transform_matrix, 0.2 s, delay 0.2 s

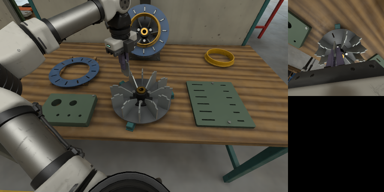R 724 -68 167, -1 0 -100, 57 -82 0, 5. Base. Camera 247 -21 502, 66 -18 -73, -26 -97 0
matrix: 0.822 0.570 -0.006 0.724 0.570 -0.822 -0.003 -0.068 -0.007 -0.001 -1.000 0.167; gripper: 0.005
base: 0.000 0.000 0.000

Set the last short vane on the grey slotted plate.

matrix: 0.733 0.680 0.001 0.739 0.680 -0.733 0.005 -0.048 0.004 -0.003 -1.000 0.121; gripper: 0.000
